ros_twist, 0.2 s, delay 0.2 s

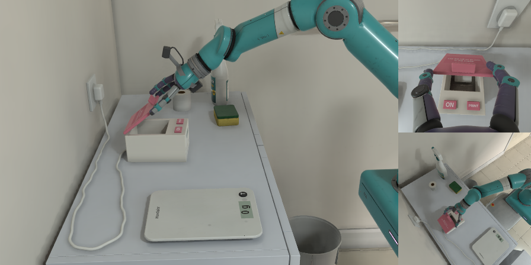R 659 -225 946, 80 -3 -60, 2 -100 7, 98, tips 0 -63 122, 10 43 125, -10 57 122. Camera 549 817 1320, 0 -91 -41, -100 1 -3

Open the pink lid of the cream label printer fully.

twist: {linear: {x: 0.086, y: -0.006, z: 0.051}, angular: {x: -0.02, y: -0.21, z: 0.00}}
gripper: {position: 0.083}
thumb: {thumb_x: 0.000, thumb_y: -0.007, thumb_z: -0.001}
index: {index_x: 0.000, index_y: 0.005, index_z: 0.000}
middle: {middle_x: 0.000, middle_y: 0.008, middle_z: 0.003}
